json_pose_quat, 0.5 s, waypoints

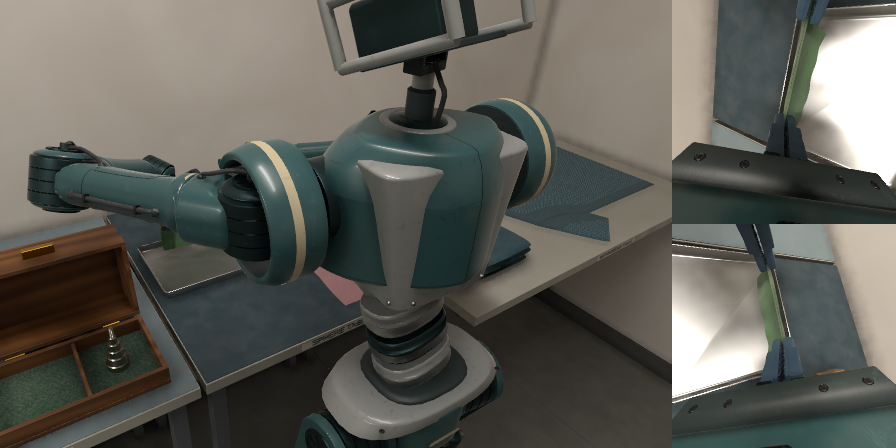R 614 73 87, 41 53 -74, 88 1 48, 4. L 612 202 86, 47 -17 -86, -88 -1 -48, 3. Base. Camera -458 453 718, 71 -48 -51, -54 -84 5
{"right": {"position": [0.614, 0.073, 0.087], "rotation": [0.019, -0.608, -0.709, -0.357], "gripper": 0.004}, "left": {"position": [0.612, 0.202, 0.086], "rotation": [0.114, -0.669, 0.696, -0.236], "gripper": 0.003}, "base": [0.000, 0.000, 0.000]}

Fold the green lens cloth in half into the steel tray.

{"right": {"position": [0.662, 0.073, 0.101], "rotation": [-0.012, -0.590, -0.708, -0.387], "gripper": 0.006}, "left": {"position": [0.660, 0.203, 0.102], "rotation": [0.149, -0.658, 0.688, -0.267], "gripper": 0.000}}
